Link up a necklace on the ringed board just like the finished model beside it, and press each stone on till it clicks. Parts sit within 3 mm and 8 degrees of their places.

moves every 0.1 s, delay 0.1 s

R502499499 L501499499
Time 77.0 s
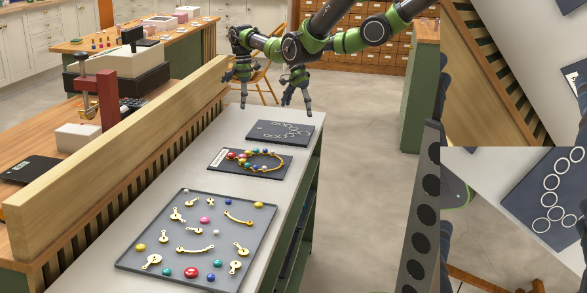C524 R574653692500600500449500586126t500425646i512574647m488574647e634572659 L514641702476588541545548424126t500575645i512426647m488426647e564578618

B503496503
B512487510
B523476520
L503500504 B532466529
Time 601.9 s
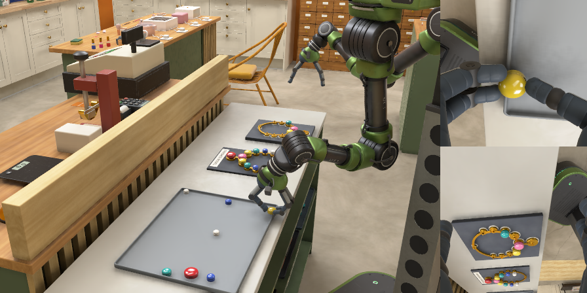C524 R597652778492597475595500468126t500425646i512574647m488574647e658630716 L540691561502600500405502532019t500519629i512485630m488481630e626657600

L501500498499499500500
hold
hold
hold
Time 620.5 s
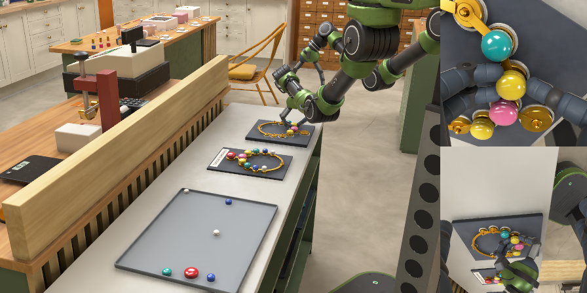C524 R597652779492597475595500468126t500425646i512574647m488574647e658630716 L579689731493600500600507507019t500519629i512482630m488482630e589637646

L500501499
L500502498
hold
L500499499
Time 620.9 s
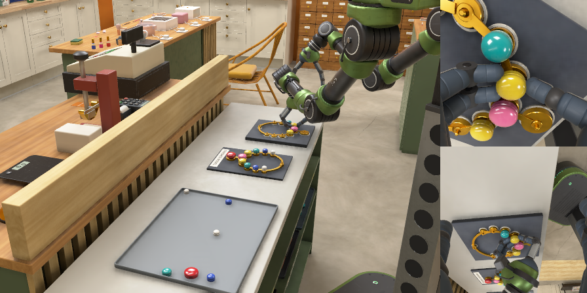C524 R597652779492597475595500468126t500425646i512574647m488574647e658630716 L579689731493600500600507507019t500519629i512483629m488482630e589637646

hold
hold
hold
hold
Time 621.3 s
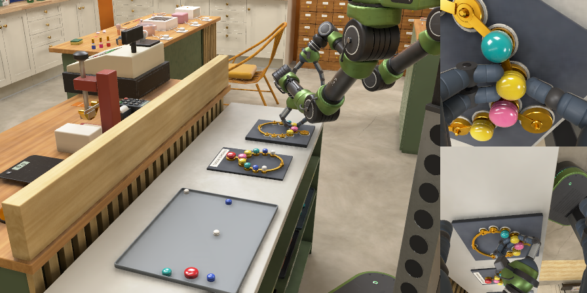C524 R597652779492597475595500468126t500425646i512574647m488574647e658630716 L579689731493600500600507507019t500519629i512483630m488482630e589637646

hold
Li500503500m500505498
L500500498t500494497i500504499m500506497
hold
L500501498i500505499
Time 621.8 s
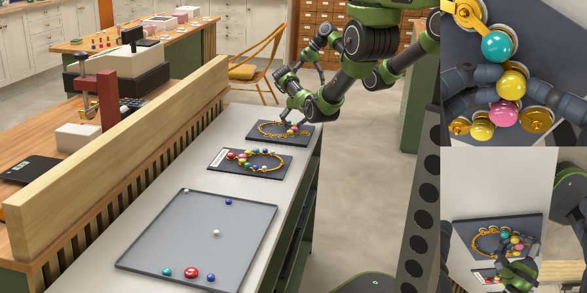C524 R597652779492597475595500468126t500425646i512574647m488574647e658630716 L579689731493600500600507507018t500518629i512483630m488483629e589637646

L500501498
L500502498
L501503498
L501504498
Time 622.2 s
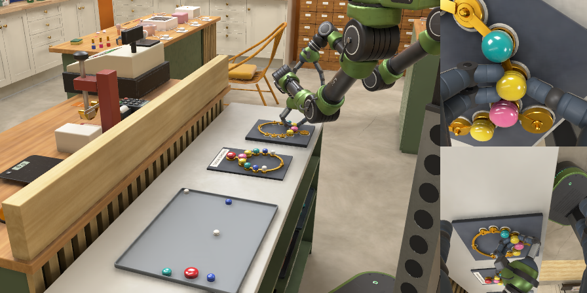C524 R597652779492597475595500468126t500425646i512574647m488574647e658630716 L578689731493600500600507507018t500518629i512483629m488483629e589637646

hold
L501504498
L500504498
hold
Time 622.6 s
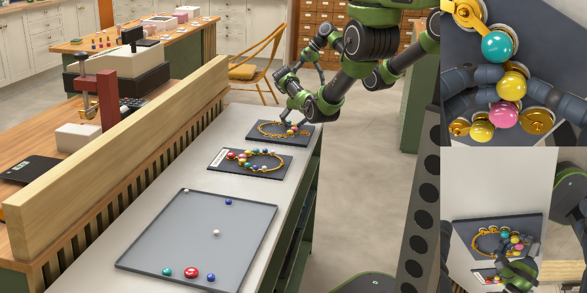C524 R597652779492597475595500468126t500425646i512574647m488574647e658630716 L578689731493600501600507507018t500518629i512483629m488483629e589637646

Lt500493497i500503501
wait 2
L501502498
L501501498t500495498i500502501m500504499
L501500498t500498499i500501500m500501499
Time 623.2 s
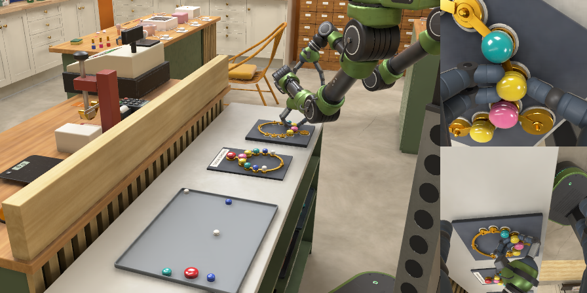C524 R597652779492597475595500468126t500425646i512574647m488574647e658630716 L579689731493600501600507507018t500519629i512483629m488483629e589638646

Lt500501500i500499500m500499500
Lt500502500i500498500m500498500
Lt500502500m500498500
hold
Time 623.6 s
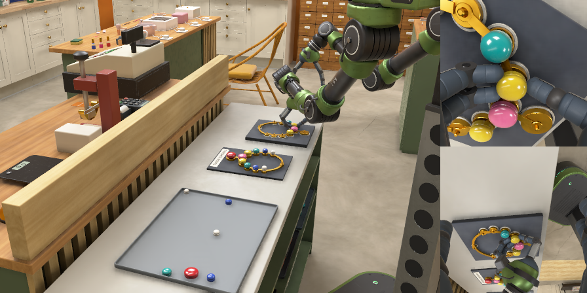C524 R597652779492597475595500468126t500425646i512574647m488574647e658630716 L579689731493600500600507507022t500521629i512482628m488481629e589638646

L500500498
L500498498i500499501
L500496498
L499493499500500499500i500498501
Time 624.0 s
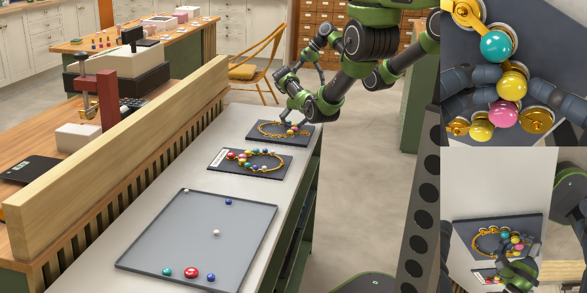C524 R597652779492597475595500468126t500425646i512574647m488574647e658630716 L579689730493600500600507507023t500521629i512481629m488480629e589638646

L499489499i500499500m500501500
L499487499500500498500
L499487498500500498500t500501500m500500501
L499490499500500498500i500499501m500499501
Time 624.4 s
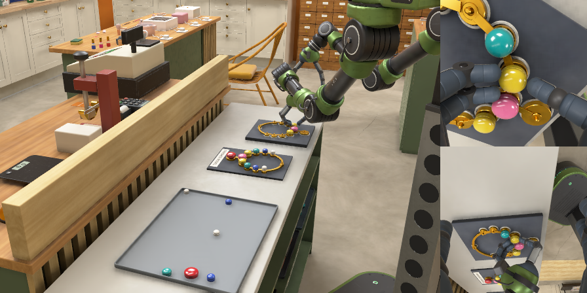C524 R597652779492597475595500468126t500425646i512574647m488574647e658630716 L578685730495600500600505507024t500521629i512480629m488481629e588637646

L500492499500500498500
hold
Li500499501m500499501
hold
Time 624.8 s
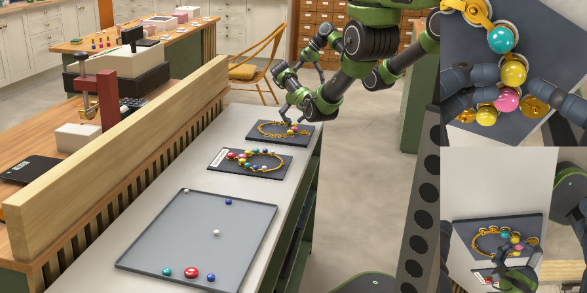C524 R597652779492597475595500468126t500425646i512574647m488574647e658630716 L578684730497600500600503507026t500522629i512479631m488479631e588637647

Lt500496500i500504500m500504500
Lt500495500i500505500m500505500
Lt500495500m500505500
Lt500495500i500505500m500505500
Lt500495500i500505500m500505500
